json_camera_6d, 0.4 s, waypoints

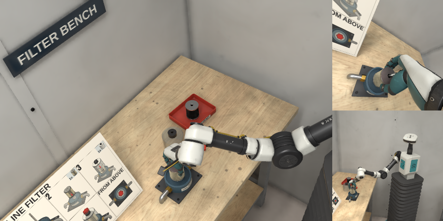R 32 208 1335, 12 65 75, -54 -59 60, 46, tips 14 15 124, 24 75 125, 6 77 126, -10 43 56, -22 42 51. Base. Camera 1254, -12 -65 -75
{"arm": {"position": [0.032, 0.208, 1.335], "rotation": [-0.835, 0.474, -0.280, -0.538, -0.592, 0.600], "gripper": 0.046, "thumb": [0.014, 0.015, 0.124], "index": [0.024, 0.075, 0.125], "middle": [0.006, 0.077, 0.126], "ring": [-0.010, 0.043, 0.056], "little": [-0.022, 0.042, 0.051]}, "base": [0.000, 0.000, 0.000]}

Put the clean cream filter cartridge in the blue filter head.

{"arm": {"position": [0.034, 0.215, 1.342], "rotation": [-0.835, 0.474, -0.280, -0.538, -0.592, 0.601], "gripper": 0.031, "thumb": [0.018, 0.050, 0.114], "index": [0.022, 0.058, 0.121], "middle": [0.006, 0.059, 0.120], "ring": [-0.010, 0.043, 0.056], "little": [-0.021, 0.042, 0.051]}, "base": [0.000, 0.000, 0.000]}
